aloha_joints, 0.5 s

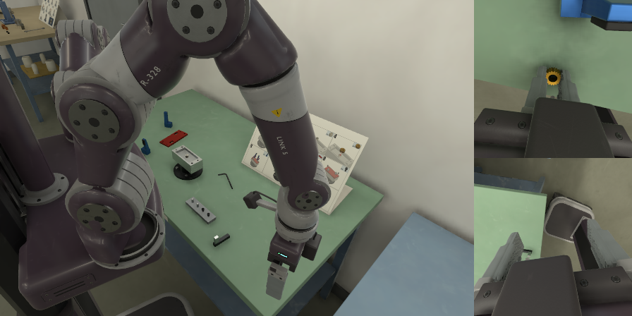R joints 31 12 22 123 0 24 26, 307 -337 1086, 0 0 -100, -84 -54 0, 94. L joints 74 58 38 82 4 3 -58, 153 511 816, 0 0 -100, 34 -94 0, 20. Torso joints 852. Base. Camera 58 -560 1602, 40 68 -62, 87 -49 3
[1.291, 1.010, 0.667, 1.423, 0.066, 0.044, -1.007, 0.21, 0.544, 0.207, 0.380, 2.145, 0.001, 0.412, 0.453, 1.00, 0.852, 0.000, 0.000, 0.000]

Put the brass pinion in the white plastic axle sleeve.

[1.192, 0.812, 0.678, 1.614, 0.043, 0.037, -0.902, 0.00, 0.544, 0.208, 0.379, 2.144, 0.000, 0.413, 0.454, 1.00, 0.852, 0.000, 0.000, 0.000]
